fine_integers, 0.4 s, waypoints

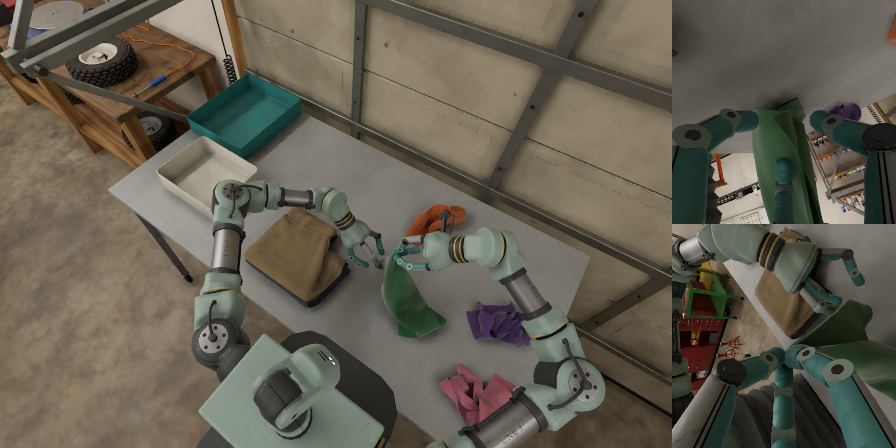R 475 38 1129, -16 75 -65, -4 -66 -75, 1, tips 0 -7 148, 6 5 147, -9 5 149. L 524 127 924, 0 -70 -71, 100 0 0, 53, tips 0 35 146, 30 -17 147, -30 -17 147. Base. Camera 1 -114 1959, 45 33 -83, 59 -81 0
47506,3755,112896,-22799,-334,1998,68,0,-679,14819,593,497,14697,-919,507,14949,52406,12732,92361,17603,17659,-7264,5327,0,3499,14640,2962,-1713,14686,-2999,-1745,14698,0,0,0

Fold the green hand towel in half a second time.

47511,3764,112900,-22690,-415,2096,0,0,549,14199,-521,-274,14005,889,-485,13848,52359,11320,91278,17608,17659,-7264,5365,0,3495,14717,3009,-1770,14678,-3005,-1757,14692,-33,-28,-1
